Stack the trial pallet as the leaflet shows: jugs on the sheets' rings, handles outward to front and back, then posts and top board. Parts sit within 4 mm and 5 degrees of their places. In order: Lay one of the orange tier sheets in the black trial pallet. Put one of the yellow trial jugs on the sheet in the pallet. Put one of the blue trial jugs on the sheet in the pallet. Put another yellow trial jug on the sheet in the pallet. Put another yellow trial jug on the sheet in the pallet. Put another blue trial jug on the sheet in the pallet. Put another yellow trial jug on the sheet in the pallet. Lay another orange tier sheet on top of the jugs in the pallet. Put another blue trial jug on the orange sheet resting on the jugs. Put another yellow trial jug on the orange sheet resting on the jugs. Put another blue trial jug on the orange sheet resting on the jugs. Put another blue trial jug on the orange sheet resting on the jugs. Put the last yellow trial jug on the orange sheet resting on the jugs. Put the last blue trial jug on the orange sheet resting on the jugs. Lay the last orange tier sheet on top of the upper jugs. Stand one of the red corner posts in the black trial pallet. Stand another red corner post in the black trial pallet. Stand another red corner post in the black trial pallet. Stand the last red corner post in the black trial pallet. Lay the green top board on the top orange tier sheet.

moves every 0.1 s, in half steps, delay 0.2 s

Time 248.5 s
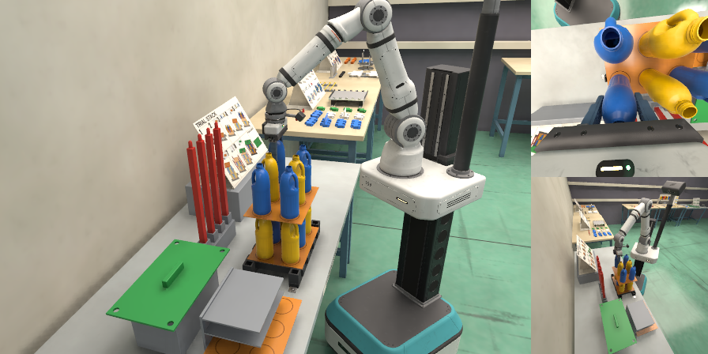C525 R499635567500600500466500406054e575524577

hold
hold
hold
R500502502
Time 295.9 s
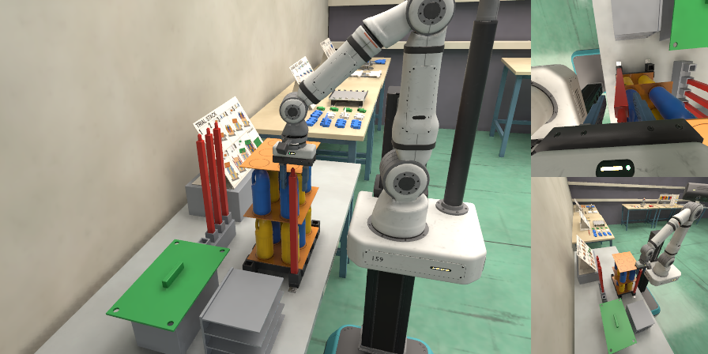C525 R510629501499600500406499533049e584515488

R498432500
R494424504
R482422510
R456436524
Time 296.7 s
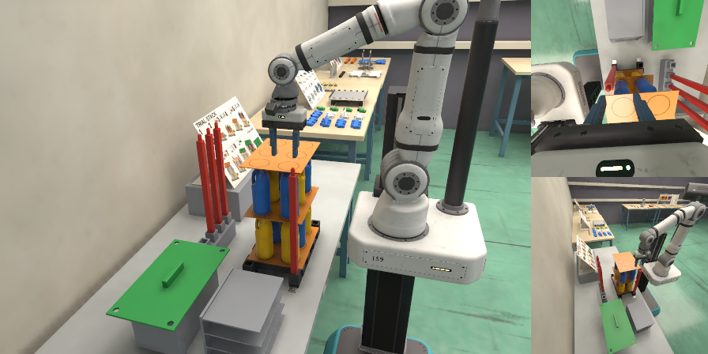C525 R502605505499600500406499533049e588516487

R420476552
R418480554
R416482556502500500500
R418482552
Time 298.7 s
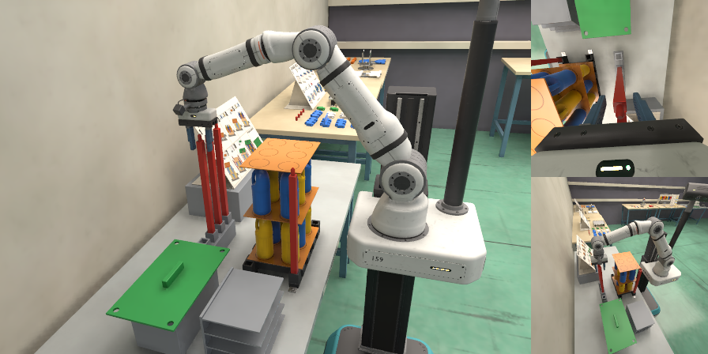C525 R440615544500600501406500533049e524536510

hold
hold
R500500500500500500494
hold
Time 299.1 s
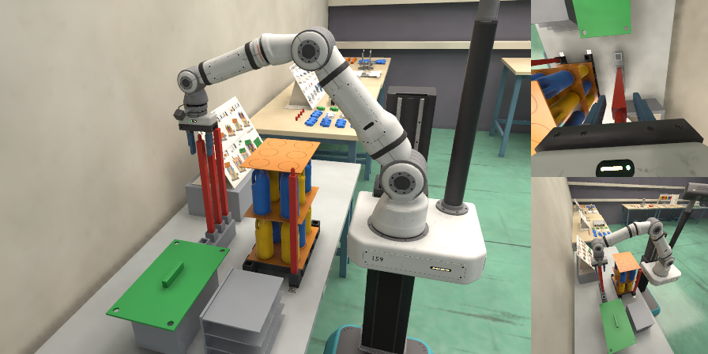C525 R440618544500600501406500533049e524536511

hold
hold
R500500500500500500494
hold
R500500500500500500494
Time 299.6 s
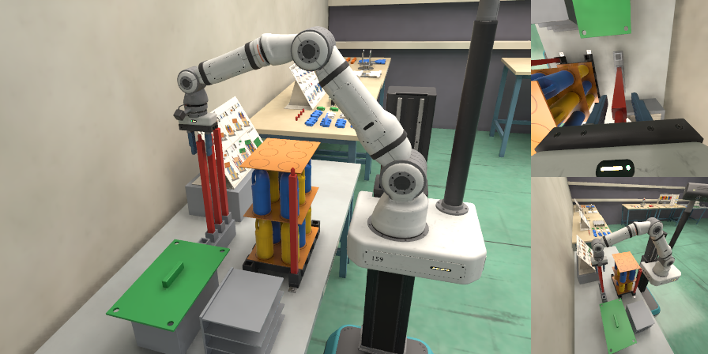C525 R440618544500600501406500533038e524536511

hold
R500498498500500500494
hold
R500500500500500500494
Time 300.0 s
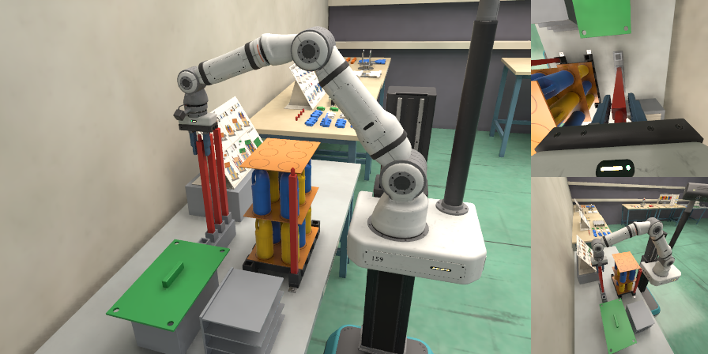C525 R440618544500600501406500533026e524536511

hold
R500500500500500500494
hold
R500500500500500500494
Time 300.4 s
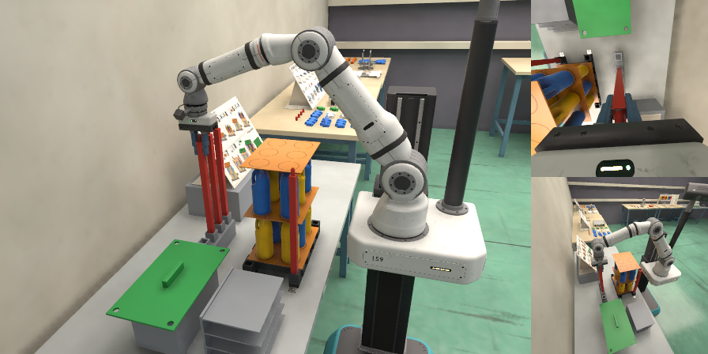C525 R440618544500600501406500533020e524536511

hold
hold
hold
R500496498
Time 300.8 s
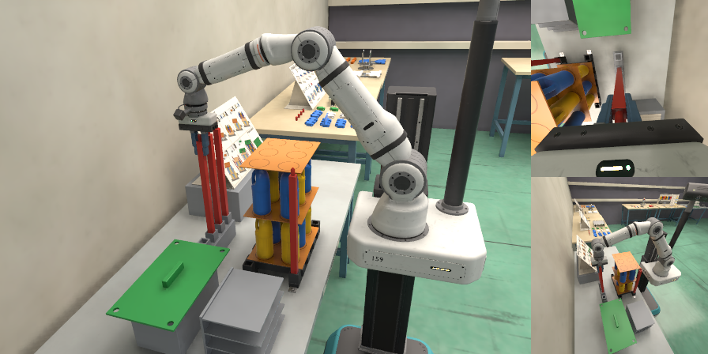C525 R440618544500600500406500533020e524536511

R500488498
R500476500
R500468500
R502458500
R502450498
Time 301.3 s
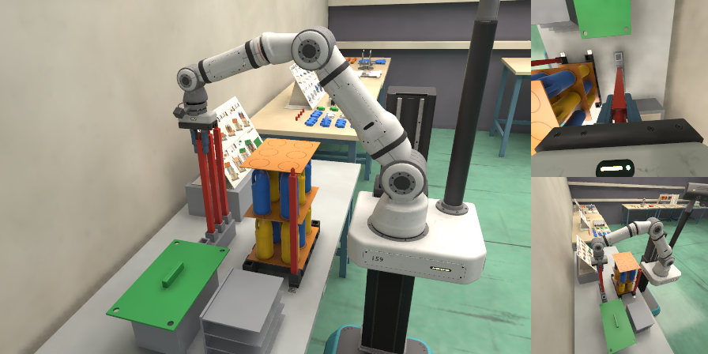C525 R440614544500600501406500533020e525536510

R504444494
R508444486
R516458468
R526476452
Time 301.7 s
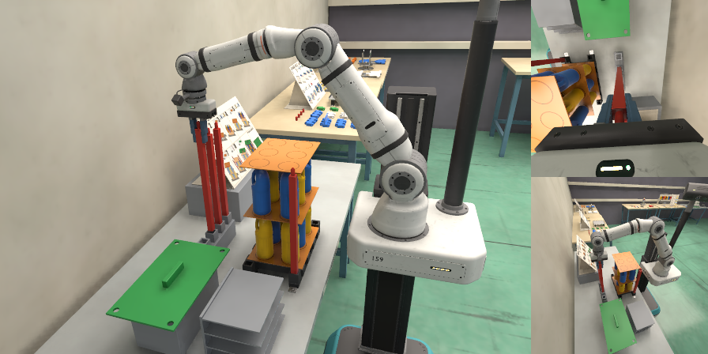C525 R441604543500600500406500533020e527534509

R530492440
R532500436
R538506438498500500500
R546510444
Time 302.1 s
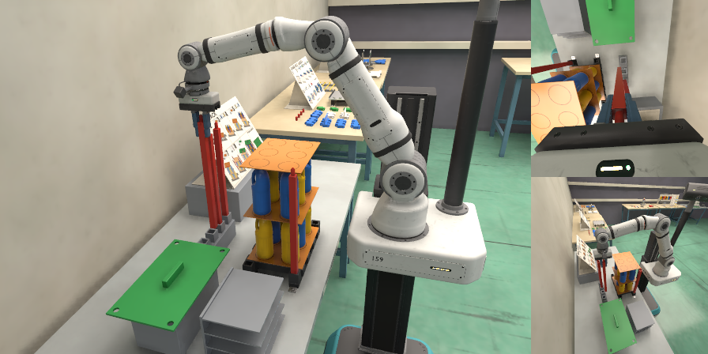C525 R445600534500600501406500533020e532530505

R552512450
R554514454
R558518460
R560520468
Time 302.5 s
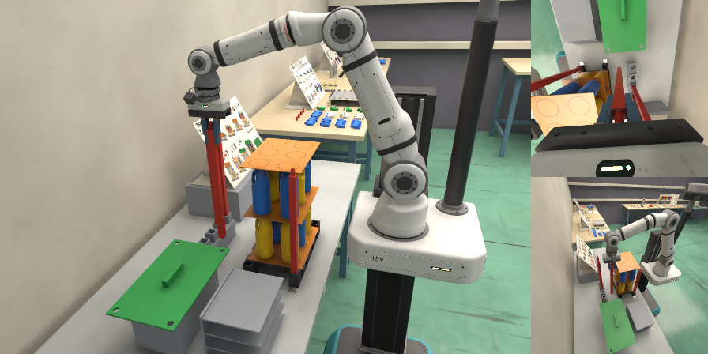C525 R456602521500600500406500533020e544523498

R562524476
R556528482
R540534488
R522538494
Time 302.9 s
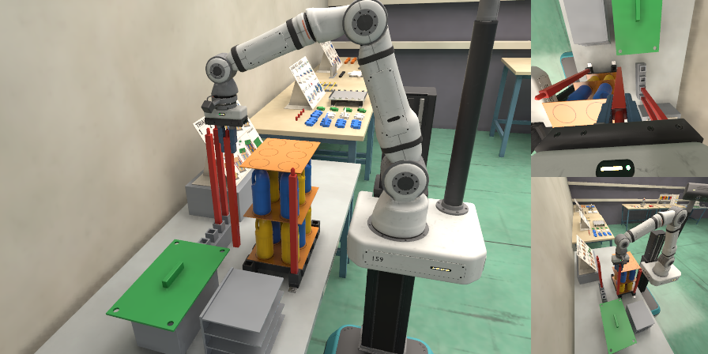C525 R468607515500600500406500533020e555519495

R510538498
R504532500
R500522500
R498514500
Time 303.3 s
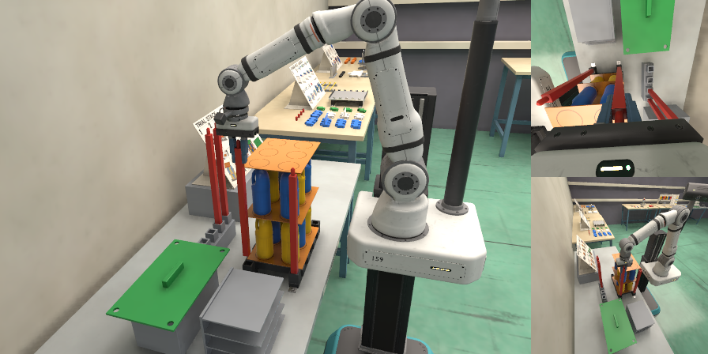C525 R472615514500600500406500533020e555519495

hold
hold
hold
R502502500
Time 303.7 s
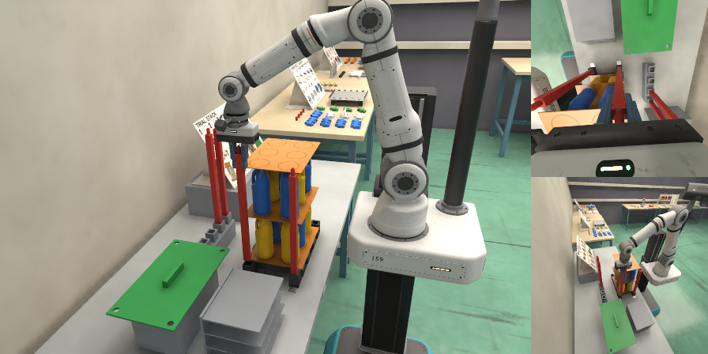C525 R472617514500600500406500533020e554519495

R504504502
R504508504
R500510502
R500514500
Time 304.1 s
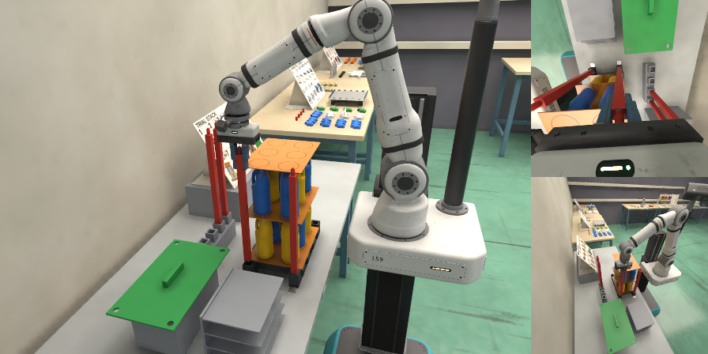C525 R473618514500600500406500533020e554519495

R500514500
R502510500
R500506500
R500504500
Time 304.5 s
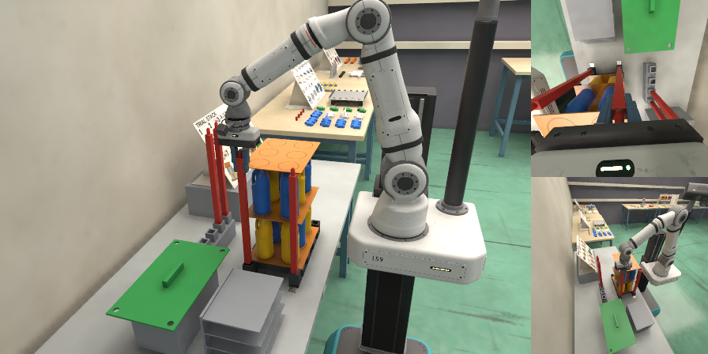C525 R473621514500600500406500533020e553520495

hold
hold
hold
R500502500
R500506500
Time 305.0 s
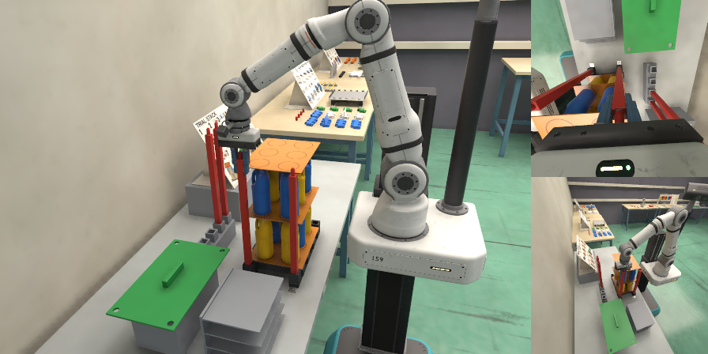C525 R473621514500600500406500533020e553520495

R500512500
R500518498
R500520498
R500520500
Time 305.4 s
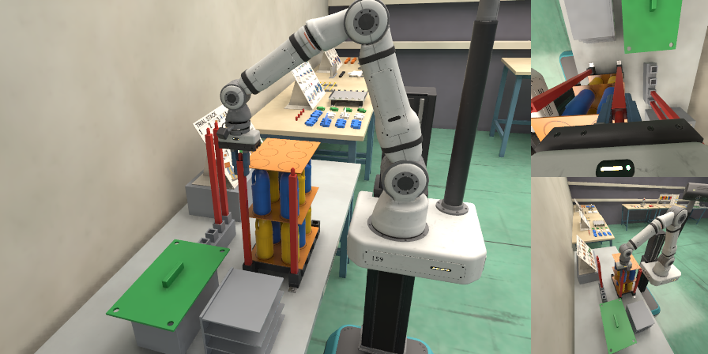C525 R473623514500600500406500533020e552520495

R500520500
R500522498
R500520498
R498516500
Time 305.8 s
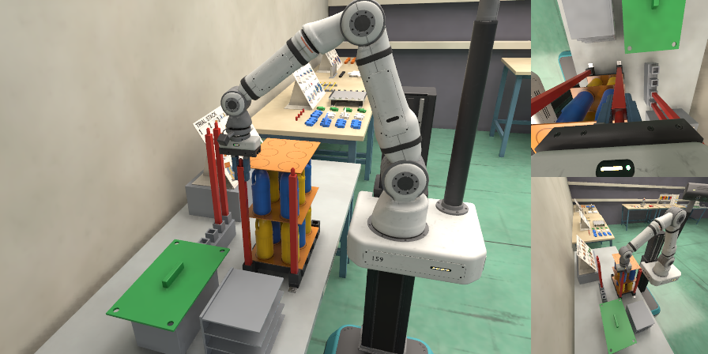C525 R473628514500600500406500533020e550521496

R500512500
R500508500
hold
hold
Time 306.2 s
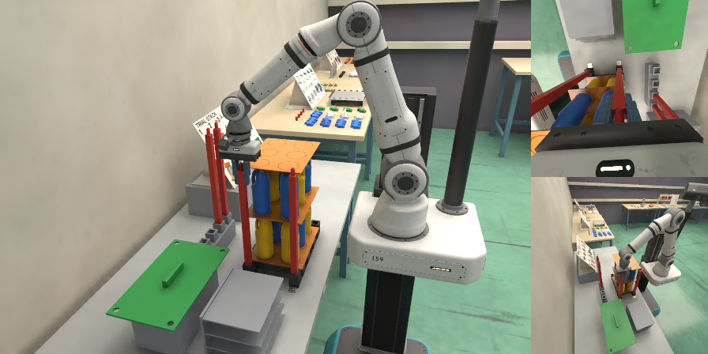C525 R473631514500600500406500533020e548521496

R500502500
R500500498500500500529
hold
hold
hold
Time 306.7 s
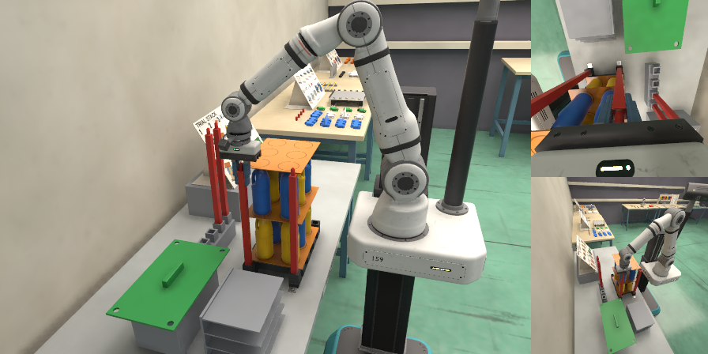C525 R473631514500600501406500533026e548521496

hold
hold
hold
hold
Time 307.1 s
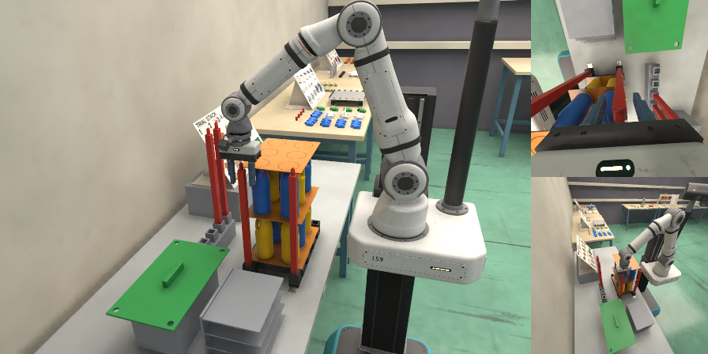C525 R473631514500600500406500533049e548521496

R500490502
R500480502
R500468502
R500458500
R498442500
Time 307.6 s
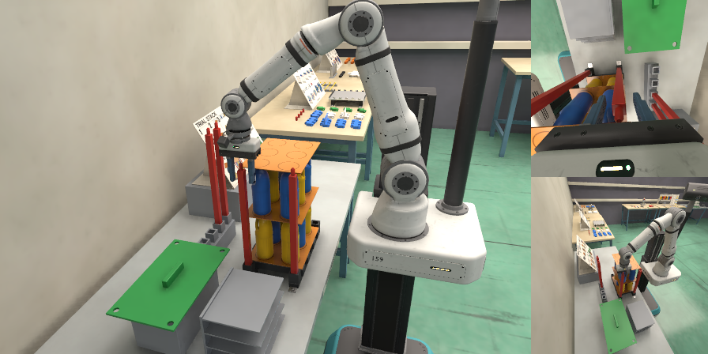C525 R473628514500600500406500533049e549521496

R498430500
R500430498500490500500
R500440500500480500500
R498458506500470498500
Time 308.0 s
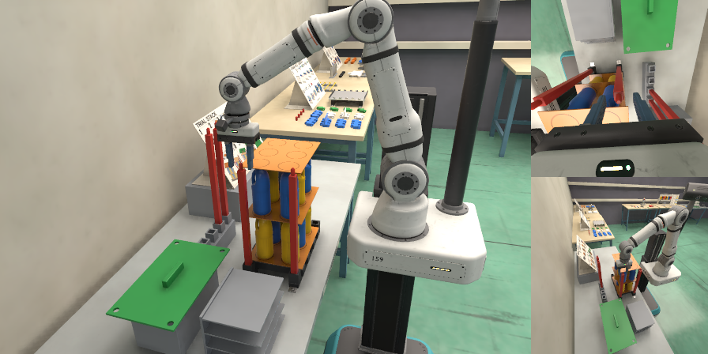C525 R473616514500600500405500533049e554519495

R494474514500464498500
R492482522500462500500
R492486524500460500500
R490486524500460500500
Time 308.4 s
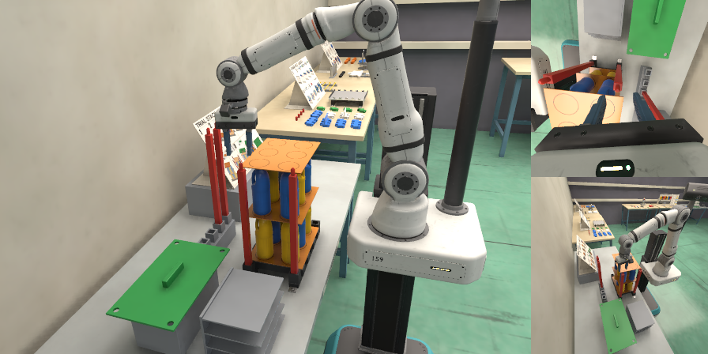C525 R472607517500600500400500507049e557519495

R488486526500460500500
R488486528500460500500
R490486526500460500500
R490486524500460500500
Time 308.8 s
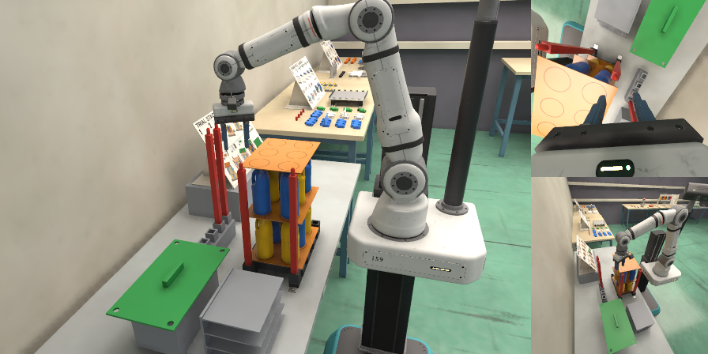C525 R470604522500600500402500482049e555519496

R490488524500460500500
R490488526500460500500
R492488526500462500500
R492486526502462500500
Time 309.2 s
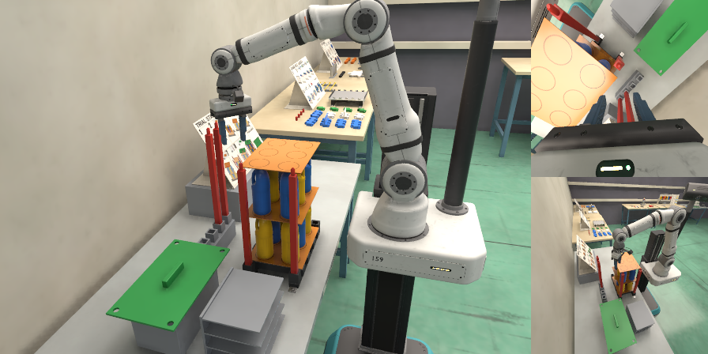C525 R467601528500600500413500451049e552520498

R490486526502460500500
R488486524500460500500
R488488524500460500500
R490490526500460500500
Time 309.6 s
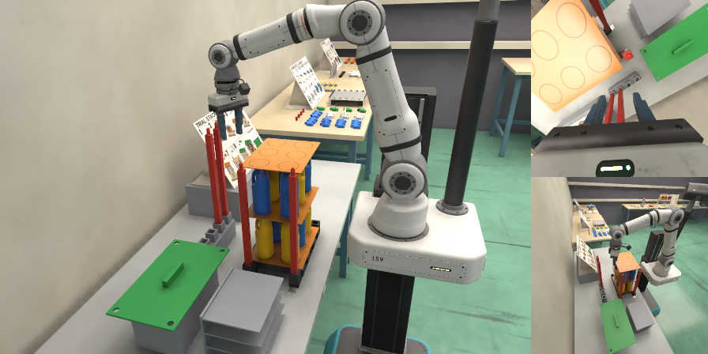C525 R465599532500600500428500431049e551521500

R492490528500460500500
R492494528500462500500
R490496528500462500500
R490496528500460500500
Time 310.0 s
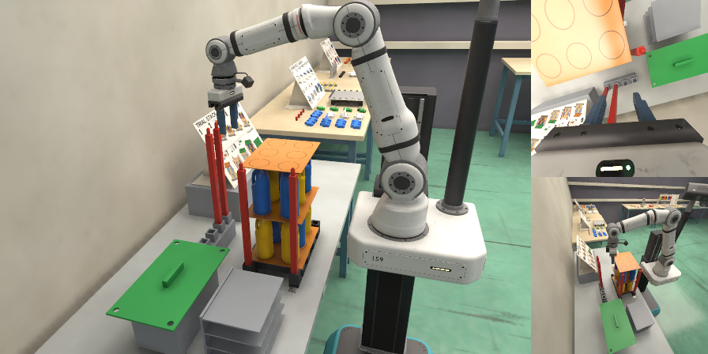C525 R463597538500600500450500413049e548522502

R490494528500460500500
R492494530500460500500
R492494530500460500500
R490494528502460500500
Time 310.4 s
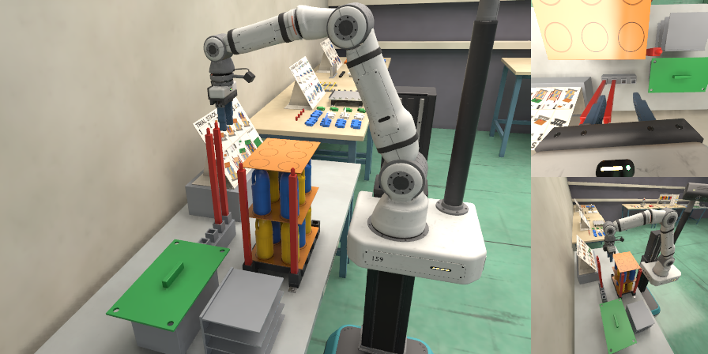C525 R461596544500600500477500403049e545523505

R490496526502460500500
R490494526500462500500
R492494528500462500500
R490496528500460500500
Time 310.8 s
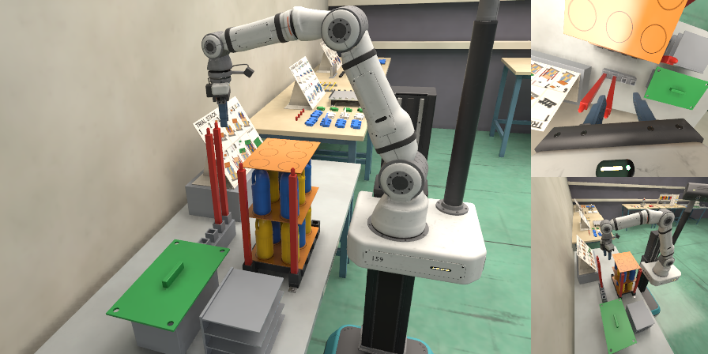C525 R459595549500600500506500400049e542525508

R490496528500460500500
R492494528500460500500
R492494530500460500500
R490492528500460500500
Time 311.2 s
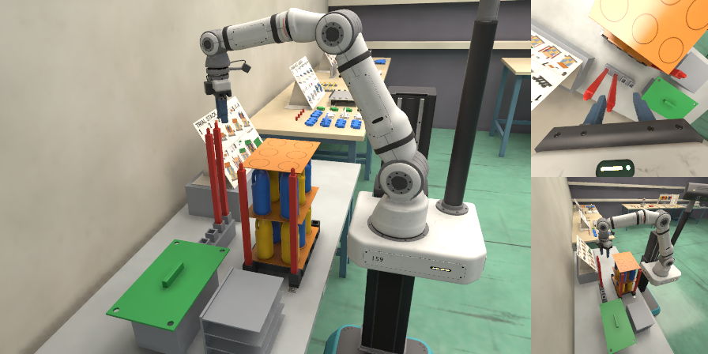C525 R457594555500600500533500406049e539527511

R490494526500462500500
R488494526500462500500
R490496528500460500500
R488500528500460500500
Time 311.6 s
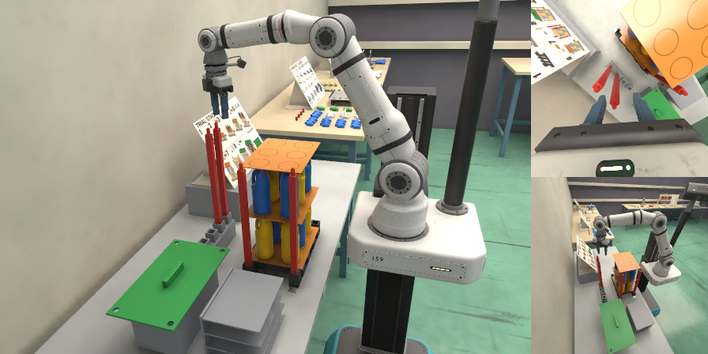C525 R455592561500600500559500419049e536530514

R488504528500460502500
R488508526500460500500
R486508524502460500500
R486512524502462500500
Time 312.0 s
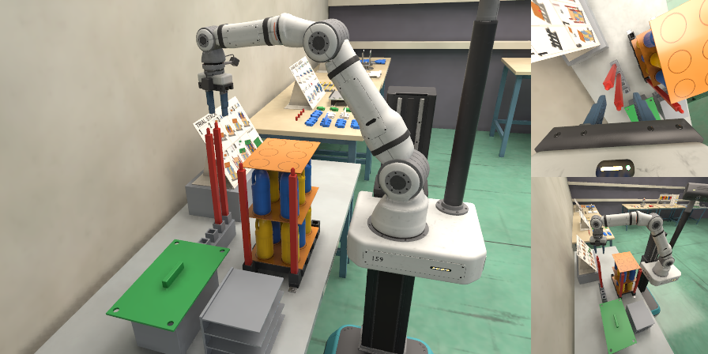C525 R452593566500600499580500439049e533533518

R486518522500464500500
R490540516500474500500
R492564508500486500500
R498576500500494500500
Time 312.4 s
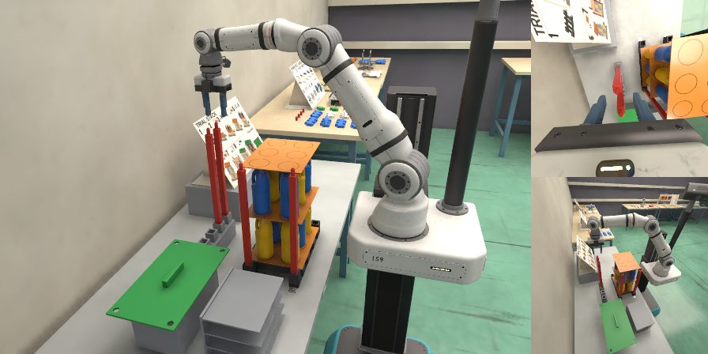C525 R449597571500600500593500464049e528537522

R500572500
R500560500
R502548500
R502534498
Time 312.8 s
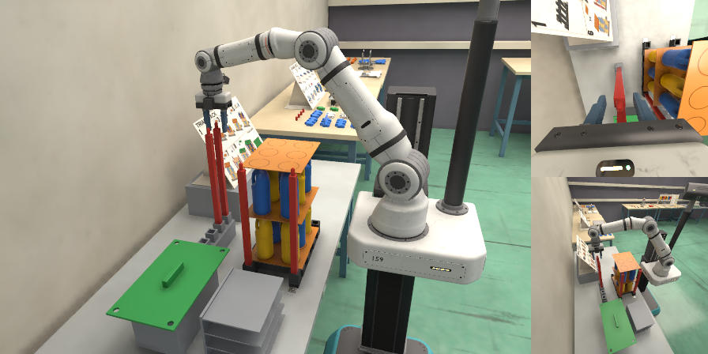C525 R449611571501600500594499467049e527538523

R500522500
R500512500
hold
hold
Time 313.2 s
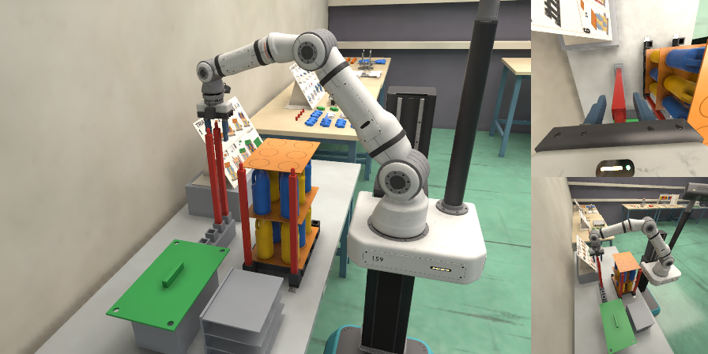C525 R449617571500600500594499467049e526539523

R500498500500500500494
hold
hold
R500500500500500500494
R500500500500500502494
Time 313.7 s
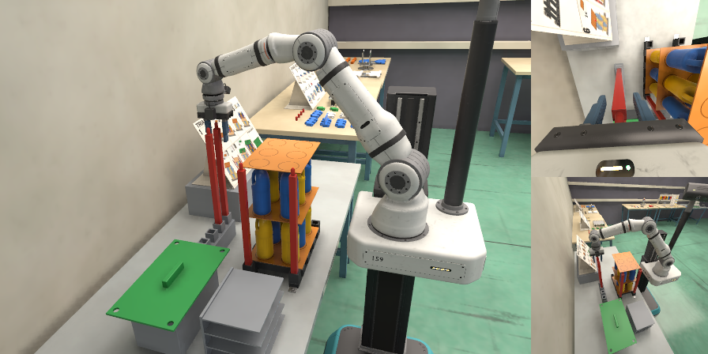C525 R449617571501600500594499467043e526539523

R500500500500500502494
R500498498500500500494
R500498498500500498494
R500500500500500500494
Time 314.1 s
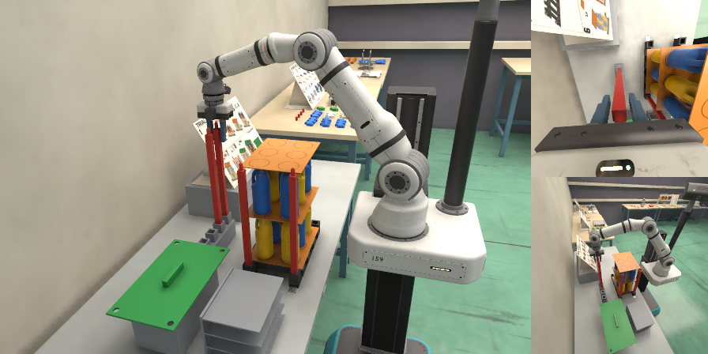C525 R449618571500600500594500467033e527539523

R500500500500500500494
R500500500500500500494
R500500500500500500494
R500500500
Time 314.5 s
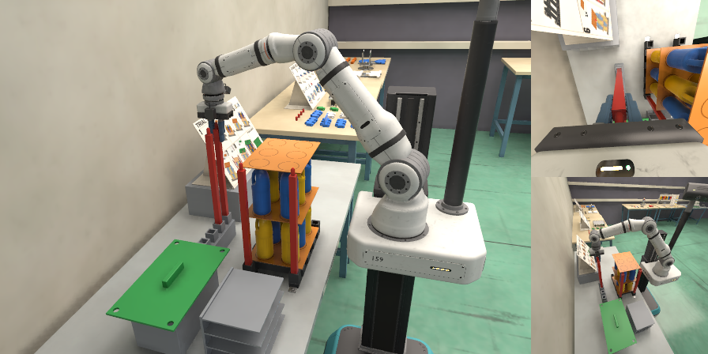C525 R449617571500600500594500467021e526539523

hold
R500500500500500500494
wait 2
R500494500
R500486500
R500476500
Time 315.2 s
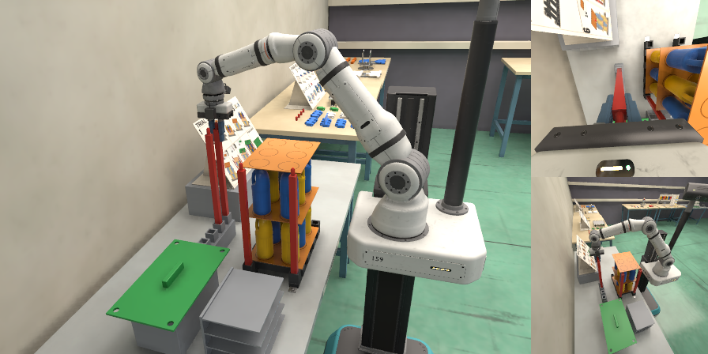C525 R449617571500600500594500467020e526539523

R500466498
R500456498
R500448500
R508444504
